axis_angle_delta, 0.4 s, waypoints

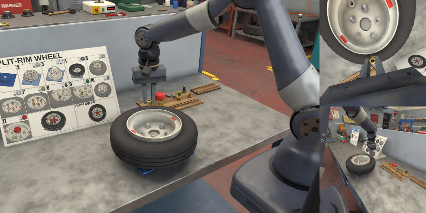R 521 217 137, 0 0 -100, 33 94 0, 16. Base. Camera -202 661 573, 73 -49 -48, -55 -83 2

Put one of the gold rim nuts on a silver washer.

position: -4.7 3.4 -1.0; rotation: 0.00 0.00 1.00 33.5; gripper: 0.0
base: 0.0 0.0 0.0
